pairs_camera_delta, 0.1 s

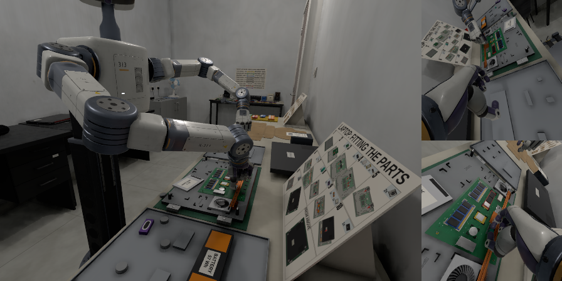R 84 167 719, -5 97 23, 32 -20 93, 2, tips 18 34 106, 19 57 108, 7 45 64, -10 42 57, -22 41 52. L 143 -19 1039, -3 95 30, 7 -30 95, 34, tips 15 -13 109, 15 -80 110, 6 -44 75, -10 -40 66, -21 -39 60. Base. Camera 380, 3 -95 -30

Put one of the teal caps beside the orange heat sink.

R: position x=-1 y=+0 z=-1 rotation rx=+0.0 ry=+0.1 rz=-0.1 grip=-2 thumb thumb_x=-1 thumb_y=+0 thumb_z=+0 index index_x=+0 index_y=-1 index_z=+0 middle middle_x=+0 middle_y=+0 middle_z=+0 ring ring_x=+0 ring_y=+0 ring_z=+0 little little_x=+0 little_y=+0 little_z=+0 | L: grip=-1 thumb thumb_x=+0 thumb_y=+0 thumb_z=+0 index index_x=+0 index_y=+0 index_z=-1 middle middle_x=+0 middle_y=+0 middle_z=+0 ring ring_x=+0 ring_y=+0 ring_z=+0 little little_x=+0 little_y=+0 little_z=+1
